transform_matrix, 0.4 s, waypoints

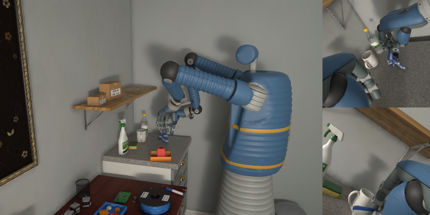R 670 -335 1012, 52 0 -85, 85 0 52, 0, tips 27 65 196, 37 88 200, 8 84 198, -22 82 194. L 569 -79 1066, 0 0 -100, -77 64 0, 41, tips 27 -41 198, 37 -108 199, 7 -108 199, -22 -109 194. Camera 128 1709 1637, 26 -94 -21, -96 -27 0
right matrix: -0.001 0.854 0.520 0.670 1.000 0.002 0.000 -0.335 -0.001 0.520 -0.854 1.012; gripper: 0.000; thumb: 0.027 0.065 0.196; index: 0.037 0.088 0.200; middle: 0.008 0.084 0.198; ring: -0.022 0.082 0.194
left matrix: -0.640 -0.768 -0.001 0.569 -0.768 0.640 0.004 -0.079 -0.002 0.003 -1.000 1.066; gripper: 0.041; thumb: 0.027 -0.041 0.198; index: 0.037 -0.108 0.199; middle: 0.007 -0.108 0.199; ring: -0.022 -0.109 0.194

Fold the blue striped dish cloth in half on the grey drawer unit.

right matrix: -0.002 0.826 0.564 0.670 1.000 -0.002 0.005 -0.335 0.005 0.564 -0.826 1.008; thumb: 0.030 0.084 0.189; index: 0.036 0.074 0.194; middle: 0.008 0.079 0.196
left matrix: -0.641 -0.768 -0.002 0.569 -0.768 0.641 0.004 -0.079 -0.002 0.004 -1.000 1.066; thumb: 0.027 -0.042 0.198
